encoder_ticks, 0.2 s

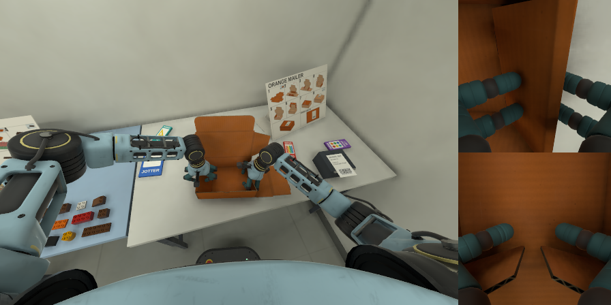R joints 21 29 -41 94 50 -79 39, 435 -104 5, 3 33 -94, 100 -4 1, 37, tips 19 -26 111, 19 26 111, -19 26 111, -19 -26 111. L joints 81 27 -114 93 80 -63 -22, 439 91 38, 0 -1 -100, 3 100 -1, 29, tips 19 25 109, 19 -20 108, -19 -19 107, -19 25 109. Torso joints 761. Base. Head -4 54. Camera 122 -4 652, 59 -4 -81, -7 -100 0
2290,2378,1576,3123,2614,1147,2493,37,19,-26,111,19,26,111,-19,26,111,-19,-26,111,2973,2350,756,3104,2955,1332,1802,29,19,25,109,19,-20,108,-19,-19,107,-19,25,109,761,0,0,2048,2002,2659

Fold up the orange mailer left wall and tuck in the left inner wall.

2287,2373,1580,3098,2631,1162,2472,37,19,-26,111,19,30,110,-19,34,112,-19,-35,116,2968,2347,755,3095,2955,1335,1797,21,19,21,108,19,-17,107,-19,-16,106,-19,20,107,760,0,0,2048,2002,2658
